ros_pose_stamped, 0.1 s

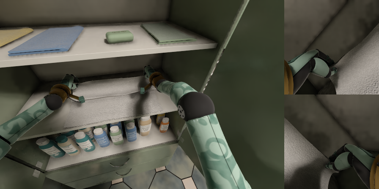R 654 -158 995, 68 3 -73, 73 4 68, 0, tips 12 32 105, 16 44 106, 4 44 106. L 655 204 994, 68 -2 -73, -73 2 -68, 2, tips 13 -34 103, 18 -49 105, 4 -49 104. Camera 141 -18 1332, 72 -17 -67, -23 -97 0
right_pose: {position: {x: 0.6545, y: -0.1583, z: 0.9948}, orientation: {x: 0.642, y: 0.674, z: 0.263, w: 0.254}}
right_gripper: {position: 0.0000}
right_thumb: {thumb_x: 0.0124, thumb_y: 0.0318, thumb_z: 0.1054}
right_index: {index_x: 0.0164, index_y: 0.0444, index_z: 0.1059}
right_middle: {middle_x: 0.0038, middle_y: 0.0442, middle_z: 0.1061}
left_pose: {position: {x: 0.6550, y: 0.2044, z: 0.9939}, orientation: {x: -0.649, y: 0.667, z: -0.263, w: 0.255}}
left_gripper: {position: 0.0018}
left_thumb: {thumb_x: 0.0134, thumb_y: -0.0343, thumb_z: 0.1027}
left_index: {index_x: 0.0175, index_y: -0.0487, index_z: 0.1052}
left_middle: {middle_x: 0.0037, middle_y: -0.0488, middle_z: 0.1040}

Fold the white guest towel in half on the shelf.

right_pose: {position: {x: 0.6777, y: -0.1582, z: 0.9615}, orientation: {x: 0.641, y: 0.675, z: 0.264, w: 0.254}}
right_thumb: {thumb_x: 0.0136, thumb_y: 0.0468, thumb_z: 0.1004}
right_index: {index_x: 0.0165, index_y: 0.0347, index_z: 0.1023}
right_middle: {middle_x: 0.0040, middle_y: 0.0389, middle_z: 0.1037}
left_pose: {position: {x: 0.6777, y: 0.2047, z: 0.9614}, orientation: {x: -0.650, y: 0.666, z: -0.263, w: 0.256}}
left_gripper: {position: 0.0000}
left_thumb: {thumb_x: 0.0137, thumb_y: -0.0396, thumb_z: 0.1009}
left_index: {index_x: 0.0174, index_y: -0.0428, index_z: 0.1030}
left_middle: {middle_x: 0.0037, middle_y: -0.0479, middle_z: 0.1034}
